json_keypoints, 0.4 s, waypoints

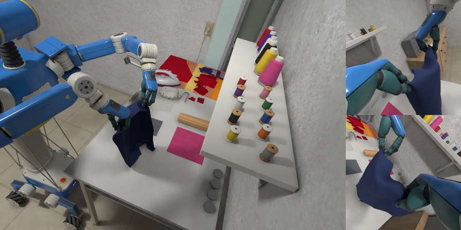R 591 -94 351, -1 -2 -100, 93 38 -1, 0, tips 16 36 126, 20 50 125, 4 47 126. L 623 72 362, -8 -28 -96, -77 63 -12, 0, tips 16 -37 126, 22 -51 126, 4 -49 125. Base. Camera 844 -543 917, -10 73 -68, 94 29 16
{"right": {"points": [591.8, -91.8, 471.3, 581.6, -97.7, 351.4, 600.1, -90.2, 351.1], "thumb": [15.7, 36.1, 125.6], "index": [19.5, 50.0, 125.5], "middle": [4.2, 47.4, 125.9]}, "left": {"points": [633.3, 105.7, 476.8, 615.5, 78.0, 361.0, 630.9, 65.4, 363.4], "thumb": [16.4, -36.7, 125.9], "index": [21.6, -50.9, 125.8], "middle": [4.2, -49.2, 125.3]}, "base": [0.0, 0.0, 0.000]}

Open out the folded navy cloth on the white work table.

{"right": {"points": [576.6, -56.7, 470.4, 572.3, -85.2, 353.5, 591.7, -80.3, 353.2], "thumb": [16.4, 57.4, 117.7], "index": [19.4, 37.4, 120.7], "middle": [5.0, 40.7, 122.9]}, "left": {"points": [612.8, 122.4, 408.5, 594.5, 70.7, 301.3, 612.4, 62.2, 304.2], "thumb": [17.2, -58.9, 117.9], "index": [19.9, -37.8, 120.5], "middle": [4.5, -44.1, 122.5]}, "base": [0.0, 0.1, 0.000]}
